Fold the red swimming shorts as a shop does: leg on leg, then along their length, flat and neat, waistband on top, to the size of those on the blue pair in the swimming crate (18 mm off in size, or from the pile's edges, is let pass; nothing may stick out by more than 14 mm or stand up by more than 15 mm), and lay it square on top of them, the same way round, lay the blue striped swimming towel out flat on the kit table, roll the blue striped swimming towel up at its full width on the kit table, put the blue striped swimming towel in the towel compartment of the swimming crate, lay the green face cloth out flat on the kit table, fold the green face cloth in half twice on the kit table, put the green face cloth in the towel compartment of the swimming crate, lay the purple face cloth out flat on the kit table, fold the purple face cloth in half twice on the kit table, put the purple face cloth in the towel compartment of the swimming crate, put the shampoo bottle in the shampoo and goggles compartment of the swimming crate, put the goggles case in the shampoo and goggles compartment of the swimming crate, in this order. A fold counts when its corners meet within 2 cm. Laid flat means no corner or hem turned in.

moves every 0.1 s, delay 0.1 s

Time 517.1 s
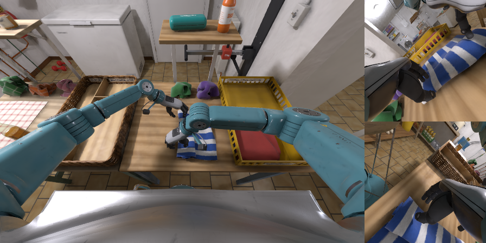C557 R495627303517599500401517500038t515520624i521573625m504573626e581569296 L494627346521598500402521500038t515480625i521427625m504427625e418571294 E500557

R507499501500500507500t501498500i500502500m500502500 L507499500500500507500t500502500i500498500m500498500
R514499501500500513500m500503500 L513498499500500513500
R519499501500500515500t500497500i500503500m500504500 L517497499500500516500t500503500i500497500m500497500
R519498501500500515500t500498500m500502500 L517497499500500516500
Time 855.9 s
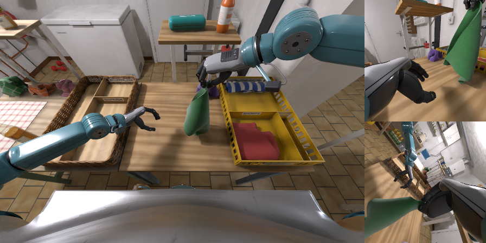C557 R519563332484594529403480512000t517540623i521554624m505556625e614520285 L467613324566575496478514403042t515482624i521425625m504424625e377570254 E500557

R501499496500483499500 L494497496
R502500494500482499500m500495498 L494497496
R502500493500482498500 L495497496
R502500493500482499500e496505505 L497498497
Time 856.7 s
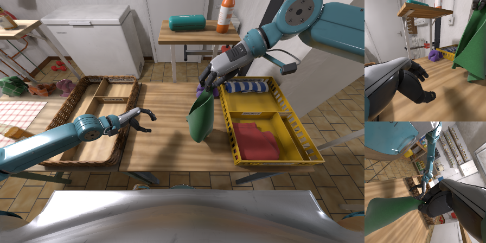C557 R521562327475595519409484463000t518541623i521554625m504555625e611526289 L464611322566575496478514403042t515482624i521425625m504424625e374566252 E500557

R503500495500483498500
R502500496500482498500
R501500498500483499500
R500500500500490499500
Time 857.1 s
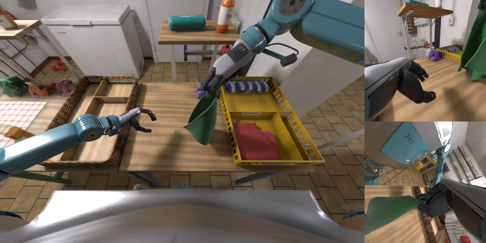C557 R522562325473596513421486440000t518541623i521554625m504555625e607527293 L464611322566575496478514403042t515482624i521425625m504424625e374566252 E500557

R500500500
hold
hold
hold
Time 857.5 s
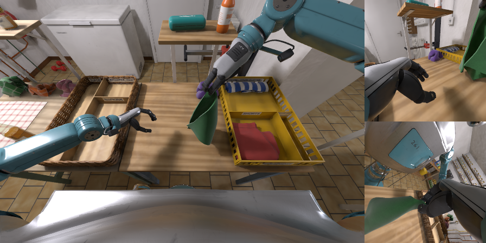C557 R522562324473596510427486433000t518541623i521554625m504555625e605528295 L464611322566575496478514403042t515482624i521425625m504424625e374566252 E500557

R500501500
R500503500
R500506500
R500510500
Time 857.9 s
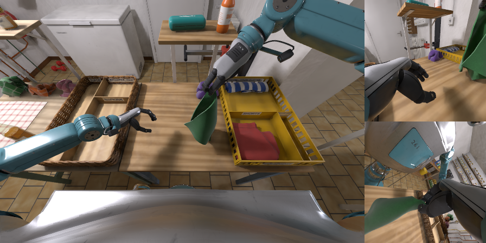C557 R522563324473596510427487434000t518541623i521554625m504555625e605528295 L464611322566575496478514403042t515482624i521425625m504424625e374566252 E500557

R500514500e500503500
R500515500
R500514500
R500512500
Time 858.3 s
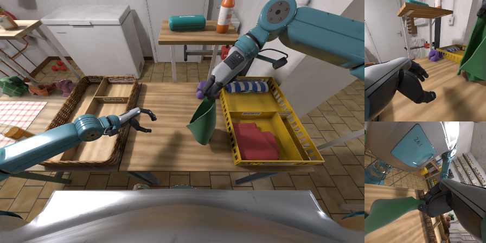C557 R522568325473596510427486434000t518541623i521554625m504555625e605530295 L464611322566575496478514403042t515482624i521425625m504424625e375566252 E500557

R500509500
hold
R500501500
hold
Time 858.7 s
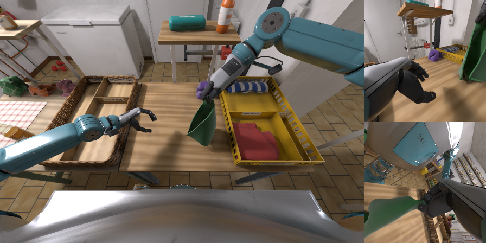C557 R522572324473596510427486434000t518541623i521554625m504555625e605532295 L464611322566575496478514403042t515482624i521425625m504424625e375566252 E500557

hold
hold
hold
hold
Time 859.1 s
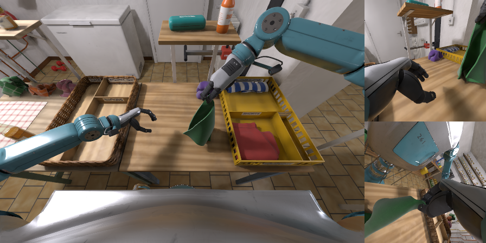C557 R522572325473596510426487434000t518541623i521554625m504555625e605532295 L464611322566575496478514403042t515482624i521425625m504424625e375566252 E500557

hold
hold
hold
hold
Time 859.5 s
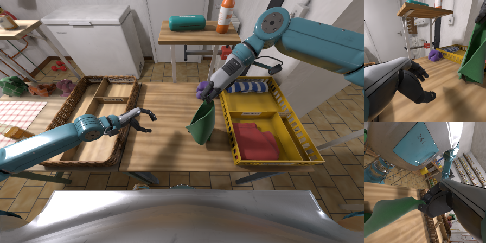C557 R522572325473596510426487434000t518541623i521554625m504555625e605532295 L464611322566575496478514403042t515482624i521425625m504424625e375566252 E500557

hold
hold
hold
hold
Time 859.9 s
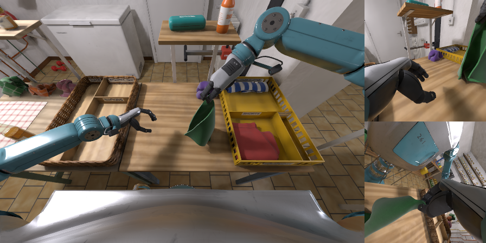C557 R522572325473596510426487434000t518541623i521554625m504555625e605532295 L464611322566575496478514403042t515482624i521425625m504424625e375566252 E500557

hold
hold
hold
hold
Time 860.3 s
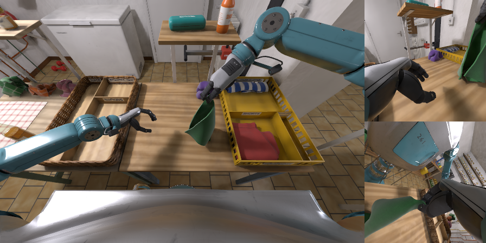C557 R522572325473596510426487434000t518541623i521554625m504555625e605532295 L464611322566575496478514403042t515482624i521425625m504424625e375566252 E500557

hold
hold
hold
hold
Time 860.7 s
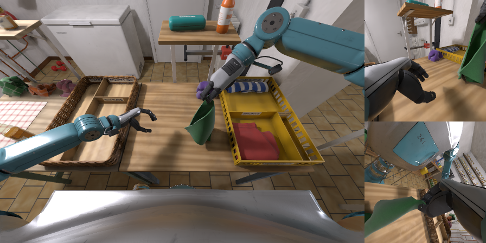C557 R522572325473596510426487434000t518541623i521554625m504555625e605532295 L464611322566575496478514403042t515482624i521425625m504424625e375566252 E500557

hold
hold
hold
hold
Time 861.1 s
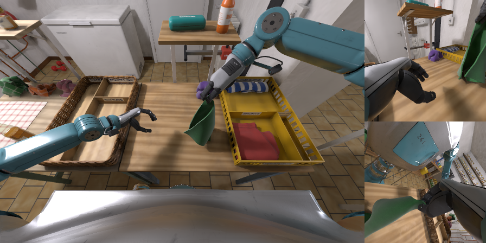C557 R522572325473596510426487434000t518541623i521554625m504555625e605532295 L464611322566575496478514403042t515482624i521425625m504424625e375566252 E500557

hold
hold
hold
hold
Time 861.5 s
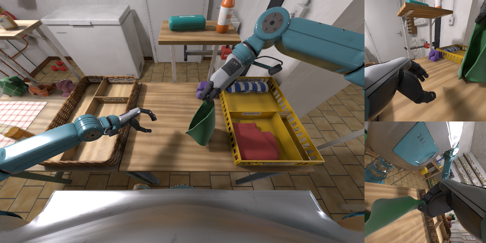C557 R522572325473596510426487434000t518541623i521554625m504555625e605532295 L464611322566575496478514403042t515482624i521425625m504424625e375566252 E500557

hold
hold
hold
hold
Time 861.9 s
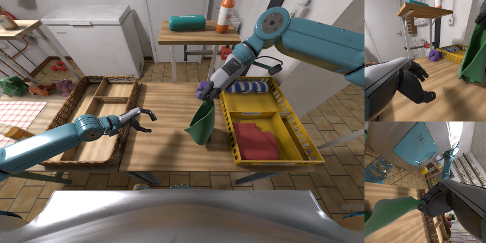C557 R522572325473596510426487434000t518541623i521554625m504555625e605532295 L464611322566575496478514403042t515482624i521425625m504424625e375566252 E500557

hold
L519499502496503499500t501499500
L538497503493506497500t501495500i500503500m500502500
L545495504491507496500t500498500i500501500
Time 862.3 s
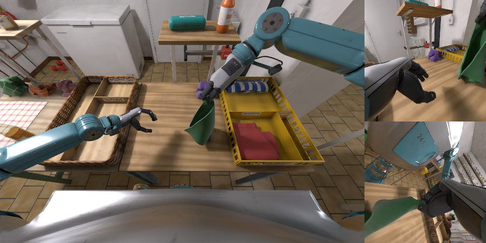C557 R522572325473596510426487434000t518541623i521554625m504555625e605532295 L469611322567574491475511404042t515481624i521425625m504424625e379570257 E500557

L542496503491507496500t500498500i500501500
L538496503491507495500t501490498i500506499m500504499
L533497503491507495500t500497500i500504500m500505500
L528498503491506496500t500498500m500505500
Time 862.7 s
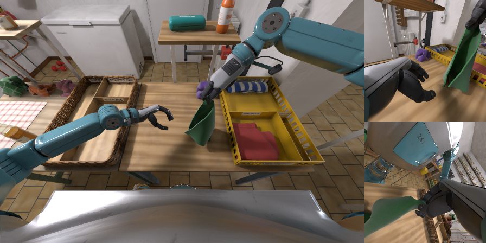C557 R522572325473596510426487434000t518541623i521554625m504555625e605532295 L486609323570567474466500406030t516474623i521429625m504428625e389576268 E500557

L523499503491506496500t499500501i500503501m500504500e517502520
L516499502491507496500m500503500
L510499503492506496500t500499500i500501500m500501500
L505500502495504497500t501491498i500505498m500504499
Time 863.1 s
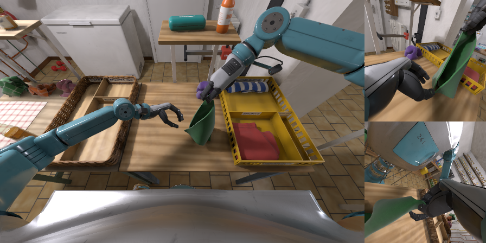C557 R522572324473596510426487434000t518541623i521554625m504555624e605532295 L495609323570560461458491410026t515474624i521432626m504433625e394576274 E500557

Lt500499500i500501500m500501500
Lt500497500i500503500
Lt500492498i500507499m500503499
Lt500502501i500499501m500499501
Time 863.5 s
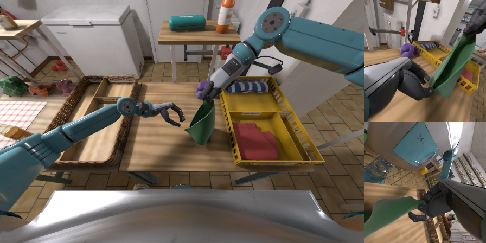C557 R522572324473596510426487434000t518541623i521554625m504555624e605532295 L496608324570556456454488412021t516470624i521435625m504435625e396577276 E500557

Li500497501m500499501
hold
hold
hold
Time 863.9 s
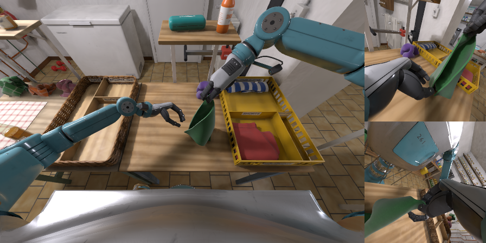C557 R522572324473596510426487434000t518541623i521554625m504555624e605532295 L496608324570556456454488412022t515472625i521434626m504434626e396577276 E500557

L504504495
L509509490500502500500
L511510489
L510510491500502500500
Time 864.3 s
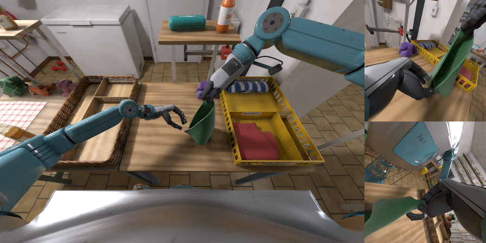C557 R522572325473596510426487434000t518541623i521554625m504555624e605532295 L498611321569556455453488413023t515472625i521434626m504434626e397578275 E500557

L510509491
L510508492
L509507493
L509507494
